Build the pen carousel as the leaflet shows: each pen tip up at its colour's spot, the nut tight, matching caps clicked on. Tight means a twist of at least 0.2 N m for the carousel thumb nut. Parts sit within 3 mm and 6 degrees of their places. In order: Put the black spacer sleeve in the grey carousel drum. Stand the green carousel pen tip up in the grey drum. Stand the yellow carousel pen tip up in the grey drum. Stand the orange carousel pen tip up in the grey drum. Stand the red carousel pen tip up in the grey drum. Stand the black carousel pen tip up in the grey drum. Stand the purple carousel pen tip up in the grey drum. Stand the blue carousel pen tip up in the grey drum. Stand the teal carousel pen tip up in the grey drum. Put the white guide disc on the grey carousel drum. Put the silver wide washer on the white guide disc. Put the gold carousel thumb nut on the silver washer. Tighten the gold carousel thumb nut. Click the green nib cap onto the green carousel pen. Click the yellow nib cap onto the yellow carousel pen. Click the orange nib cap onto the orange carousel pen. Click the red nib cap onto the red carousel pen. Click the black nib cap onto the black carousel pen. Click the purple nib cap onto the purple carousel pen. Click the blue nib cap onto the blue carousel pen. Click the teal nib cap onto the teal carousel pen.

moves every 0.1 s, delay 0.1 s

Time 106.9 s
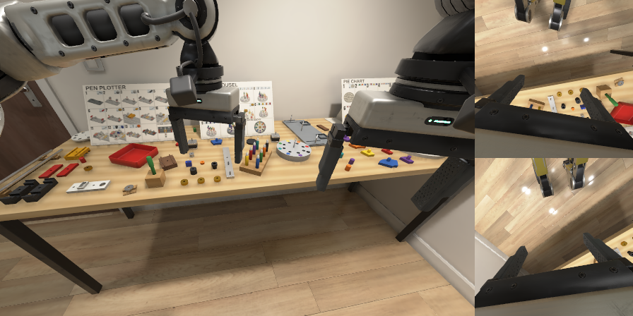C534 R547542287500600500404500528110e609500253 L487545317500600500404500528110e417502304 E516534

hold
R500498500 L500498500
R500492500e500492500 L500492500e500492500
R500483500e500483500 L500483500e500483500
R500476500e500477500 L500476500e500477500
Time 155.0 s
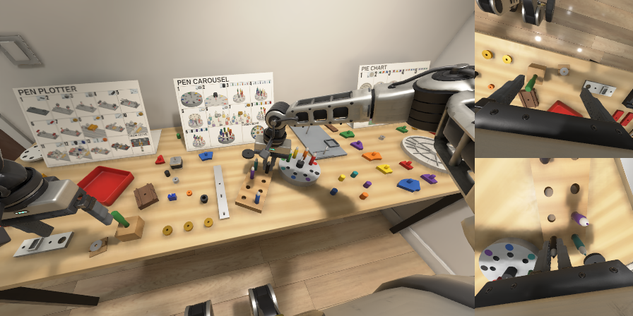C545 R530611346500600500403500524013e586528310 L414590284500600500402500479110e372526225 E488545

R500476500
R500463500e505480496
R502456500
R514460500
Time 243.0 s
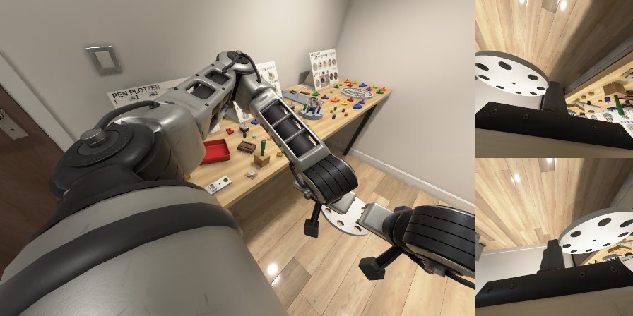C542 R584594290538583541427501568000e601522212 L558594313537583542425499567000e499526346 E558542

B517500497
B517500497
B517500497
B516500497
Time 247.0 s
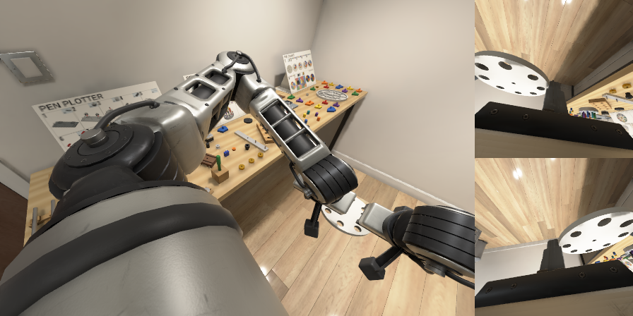C542 R584594290538583541427501568000e600522212 L558594314537583542425499567000e499526346 E558542

R499501503500499501500 B548501534
L502500500 B556502540
B559503542
R497499502 B556502540
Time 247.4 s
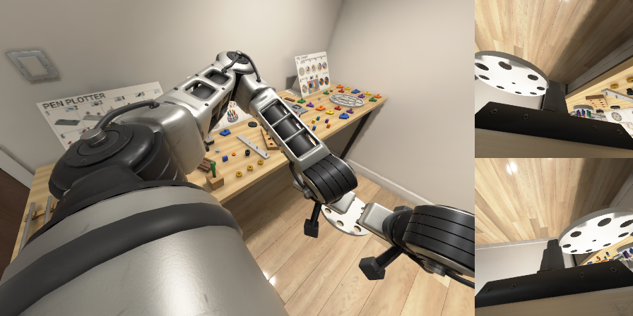C542 R584594290538583541426501568000e598522209 L558594314537583542425499567000e498526345 E558542

B549502536
L501499498 B538501528
B524500517
R497499500 L501499497
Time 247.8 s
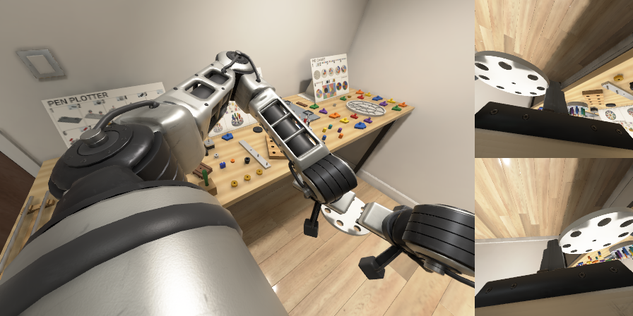C542 R584595290538583540426501568000e599521211 L558594313537583542425499567000e498526345 E558542

R497498499501499500500
B499500500
L502499499
B503500502
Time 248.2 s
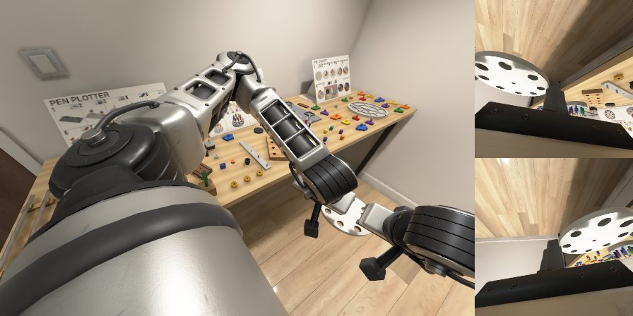C542 R584594290538583541426501567000e601522212 L558594313537583542425499567000e499526346 E558542

B504500503
B505500503
B505500503
B505500503
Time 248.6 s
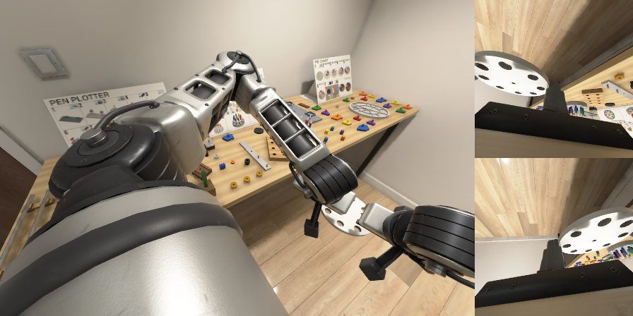C542 R584594290538583541426501567000e601521212 L558594313537583542425499567000e499526346 E558542

B505500504
B506500504
B507500505
B507500505
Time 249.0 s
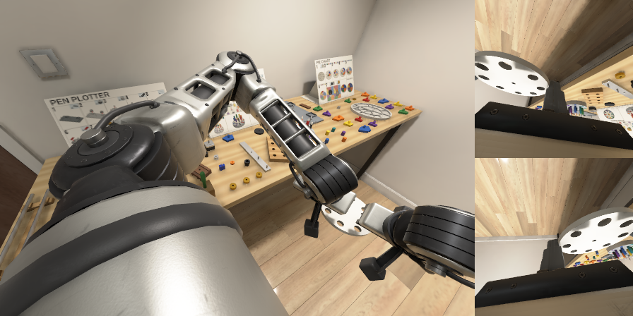C542 R584594290538583541426501567000e600521212 L558594313537583542425499567000e499526346 E558542

B507501506
B508501506
B509500506
B509499506
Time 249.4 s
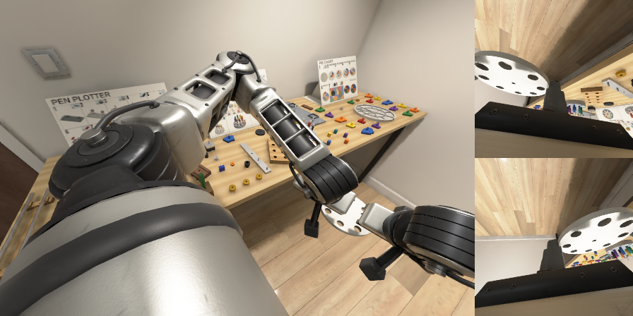C542 R584594290538583541426501567000e600521212 L558594313537583542425499567000e499526346 E558542

B509500507
B509500507
B510500507
B510500507
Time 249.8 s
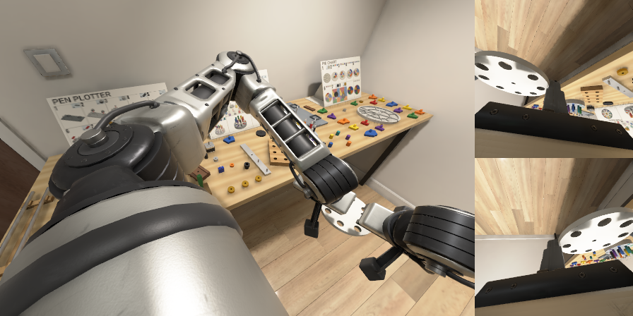C542 R584594290538583541426501567000e600521212 L558594313537583542425499567000e499526346 E558542

B511500507
B511500508
B511500508
B511500508
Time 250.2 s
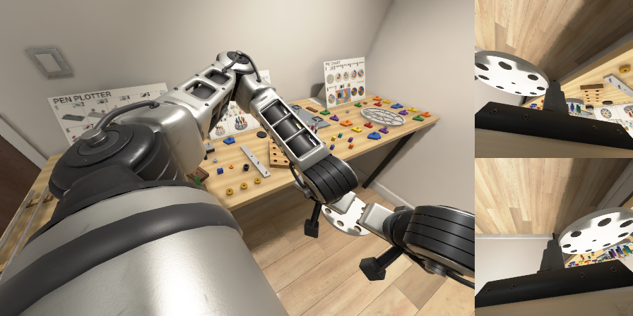C542 R584594290538583541426501567000e600521212 L558594313537583542425499567000e499526346 E558542

B511500508
B511500508
B511500508
B511501508
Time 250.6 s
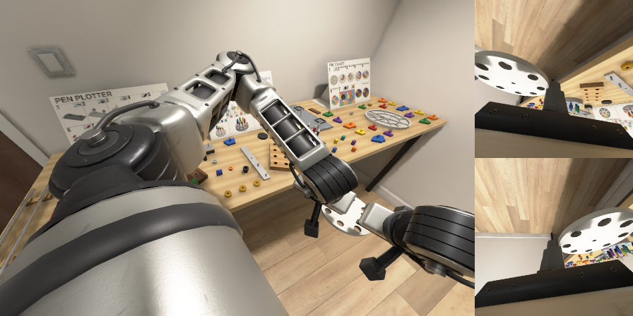C542 R584594290538583541426501567000e600521212 L558594313537583542425499567000e499526346 E558542

B512501508
B512500508
B511500508
B510500508
